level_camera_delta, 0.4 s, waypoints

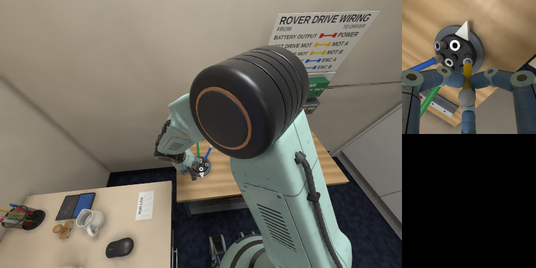R -48 632 318, 24 94 24, -97 25 -1, 7, tips 0 -13 131, 9 5 131, -10 5 132. Base. Camera 726, 0 78 62, 100 0 0

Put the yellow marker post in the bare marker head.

R503510502500500500493t500504497i494496495m506495496 B500500500
